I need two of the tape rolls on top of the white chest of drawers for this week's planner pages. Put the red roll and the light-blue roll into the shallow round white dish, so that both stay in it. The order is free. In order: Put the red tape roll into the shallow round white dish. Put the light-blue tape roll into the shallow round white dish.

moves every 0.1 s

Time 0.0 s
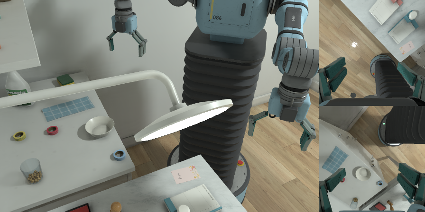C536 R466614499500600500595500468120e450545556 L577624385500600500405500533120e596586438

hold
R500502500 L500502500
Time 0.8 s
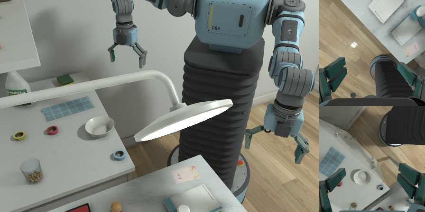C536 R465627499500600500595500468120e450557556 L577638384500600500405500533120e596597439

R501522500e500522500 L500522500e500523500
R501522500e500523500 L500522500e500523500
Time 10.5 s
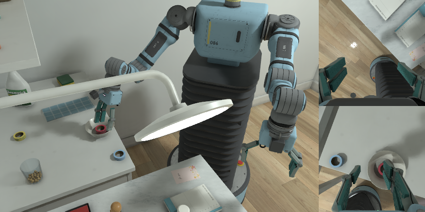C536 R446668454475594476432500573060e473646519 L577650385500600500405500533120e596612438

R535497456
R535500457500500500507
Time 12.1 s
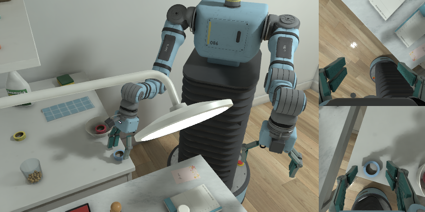C536 R461679429475594477432500573072e495646495 L577650384500600500405500533120e596612438

R500509501
R500505500
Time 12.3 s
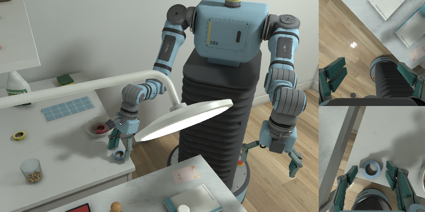C536 R461681429475594477432500573072e496647496 L577650385500600500405500533120e596612438

R500502500
hold
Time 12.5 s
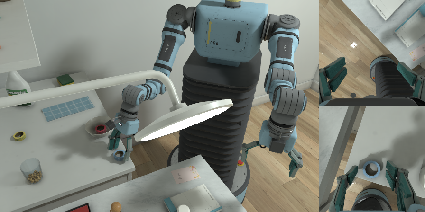C536 R461681429475594477432500573072e496647496 L577650384500600500405500533120e596612438

R500500500500500500462
hold
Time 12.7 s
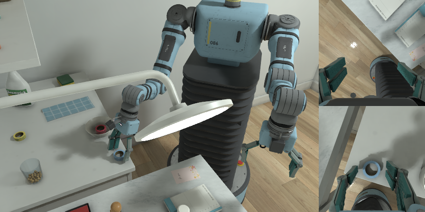C536 R461681429475594477432500573067e496647496 L577650384500600500405500533120e596612438

hold
hold
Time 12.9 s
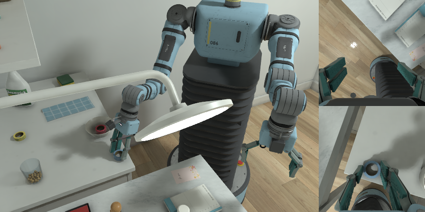C536 R461681429475594477432500573044e496647496 L577650385500600500405500533120e596612438

hold
hold
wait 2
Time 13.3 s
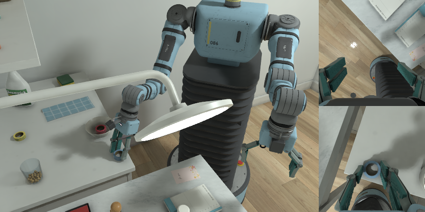C536 R461681429475594477432500573043e496647496 L577650385500600500405500533120e596612438

R500491501
R499481502
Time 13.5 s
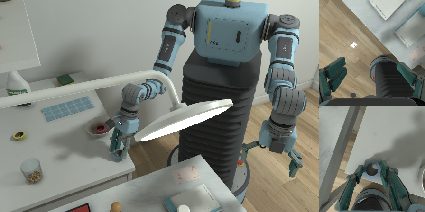C536 R461679429475594476432500573043e496647496 L577650384500600500405500533120e596612438

R496471506
R492467512
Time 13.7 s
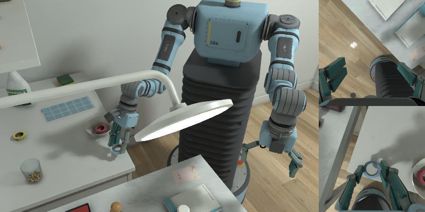C536 R460672431474594476432500573043e495646495 L577650384500600500405500533120e596612438

R484472523
R478481532
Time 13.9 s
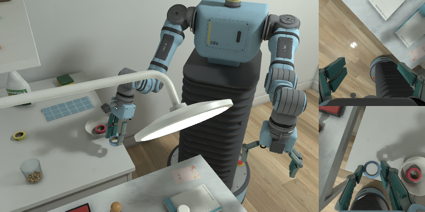C536 R458668434474594476432500573043e491645497 L577650384500600500405500533120e596612438

R474490538
R472496540
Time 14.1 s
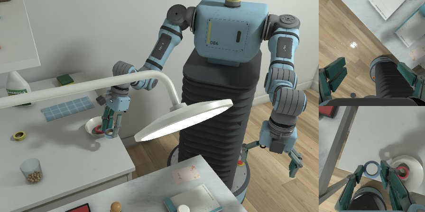C536 R453665442474593476432500573043e484646503 L577650384500600500405500533120e596612438

R472500541501501499500
R474503540
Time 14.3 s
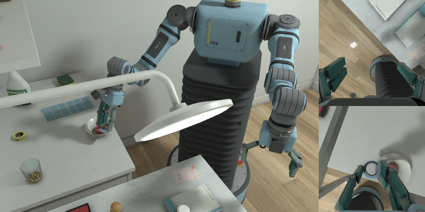C536 R446665452475594476432501574043e476646511 L577650385500600500405500533120e596612438

R477504535
R480505530
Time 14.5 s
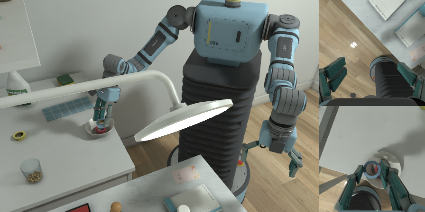C536 R441666459475594476432501574043e470644520 L577650385500600500405500533120e596612438

R485506523
R490506516
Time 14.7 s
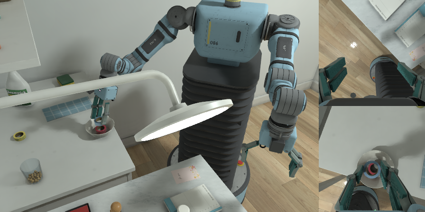C536 R438668463475594476432501574043e466643527 L577650385500600500405500533120e596612438

R495503508
hold
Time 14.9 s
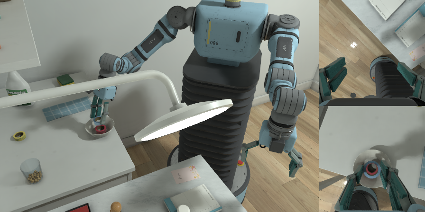C536 R437668464475594476432501574043e465642530 L577650385500600500405500533120e596612438

hold
R500500500
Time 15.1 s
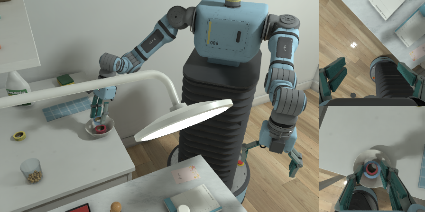C536 R437668464475594477432500574043e465642530 L577650384500600500405500533120e596612438

R500502500
R500508501
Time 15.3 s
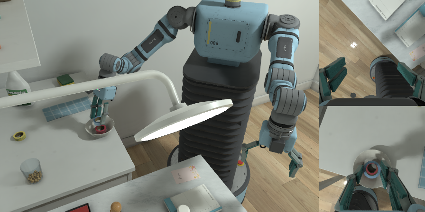C536 R437669464475594477432500574043e465642530 L577650385500600500405500533120e596612438

R500515502
R500517501
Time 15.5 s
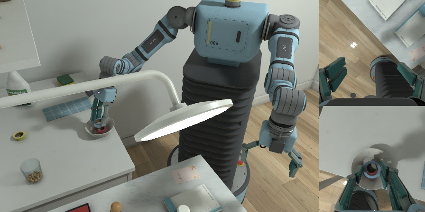C536 R437673465475594477432500574043e465643531 L577650385500600500405500533120e596612438

R500515501
R500510500
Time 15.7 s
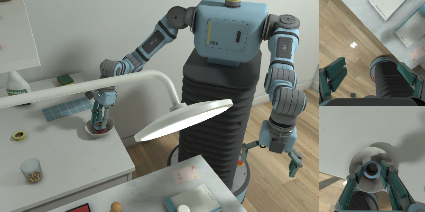C536 R437676465475594477433500574043e466644532 L577650385500600500405500533120e596612438

R501506500
R501502500
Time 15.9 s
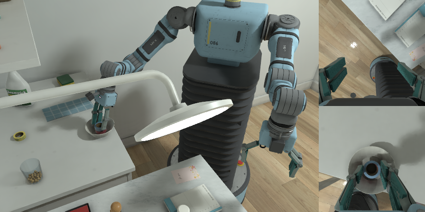C536 R437677465475594477433500574043e467645532 L577650384500600500405500533120e596612438

hold
hold
R500500500500500500514
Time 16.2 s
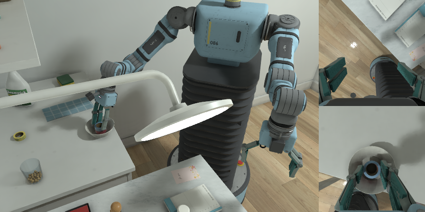C536 R437677465475594477432500574043e467645532 L577650385500600500405500533120e596612438

R500500500500500500507
hold
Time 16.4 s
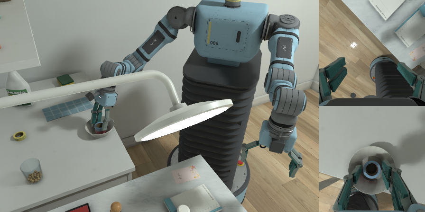C536 R437677465475594477432500574054e467645532 L577650385500600500405500533120e596612438

hold
R500495501
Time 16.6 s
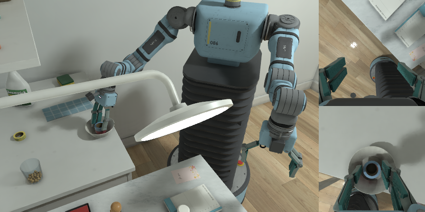C536 R437677465475594477432500574051e467645532 L577650385500600500405500533120e596612438

R500489501
R502480501
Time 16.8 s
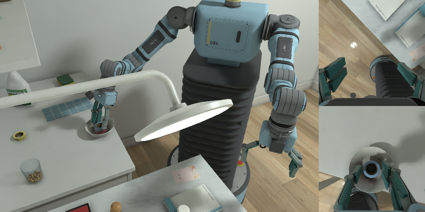C536 R437675465475594477432500574051e466644532 L577650384500600500405500533120e596612438

R503472502500500501500
R506466506498500503500
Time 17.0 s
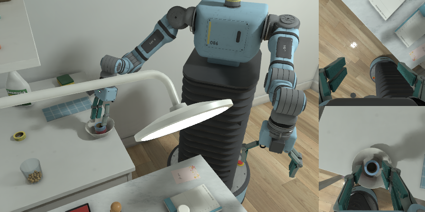C536 R438671465475594476432500574051e465642532 L577650385500600500405500533120e596612438

R510465509496500504500
R512470511496500505534
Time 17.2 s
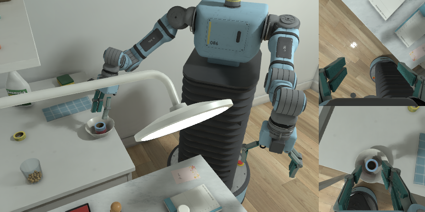C536 R440662467471592473433500574051e462639534 L577650384500600500405500533120e596612438

R512478511497500503500
R508488508
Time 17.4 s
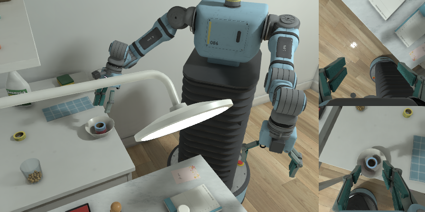C536 R442656470468590471433500574061e460637537 L577650385500600500405500533120e596612438

R504495504500499500500
hold
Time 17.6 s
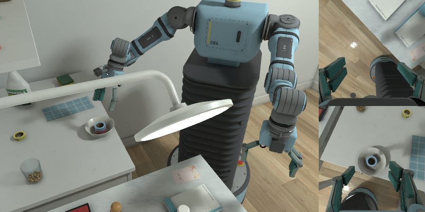C536 R443655471468590471433500574085e459636538 L577650385500600500405500533120e596612438

hold
hold
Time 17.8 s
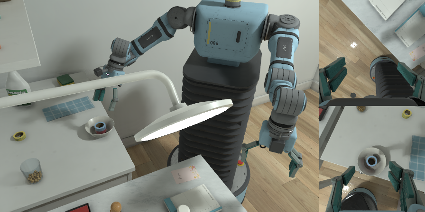C536 R443655471468590470432500573085e459636538 L577650384500600500405500533120e596612438

R500500500
hold
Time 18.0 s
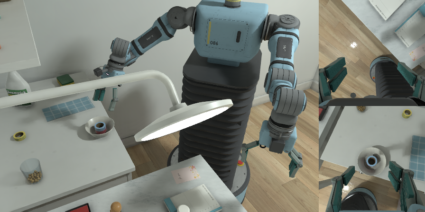C536 R443655471468590471432500573085e459636538 L577650385500600500405500533120e596612438

hold
hold
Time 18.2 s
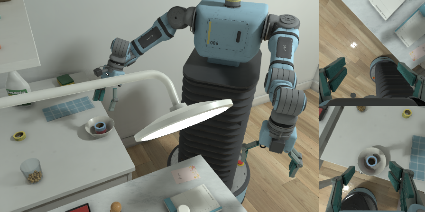C536 R443655471468590471432500573085e459636538 L577650385500600500405500533120e596612438

hold
hold
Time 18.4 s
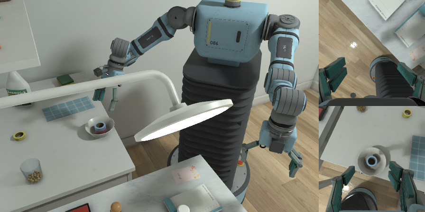C536 R443655471468590471432500573085e459636538 L577650385500600500405500533120e596612438

hold
hold
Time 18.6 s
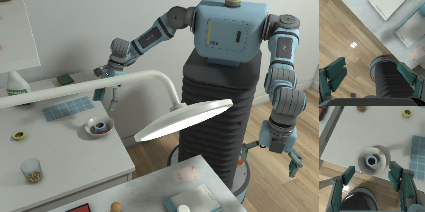C536 R443655471468590471432500573085e459636538 L577650385500600500405500533120e596612438

done
